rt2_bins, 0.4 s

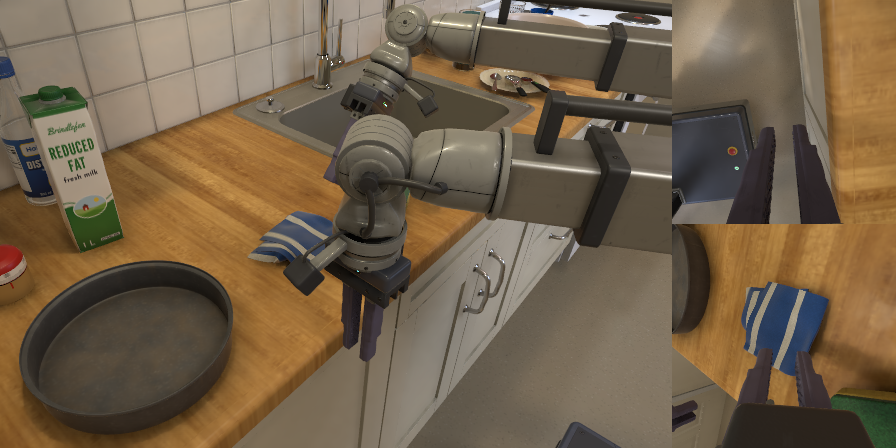R 709 224 1001, 4 61 -79, 16 -78 -60, 19. L 501 422 951, 1 0 -100, 100 -4 1, 14. Camera 282 734 1398, 51 -62 -59, -76 -65 3

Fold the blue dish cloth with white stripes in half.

0 133 140 116 92 81 214 165 128 128 128 128 128 128 209
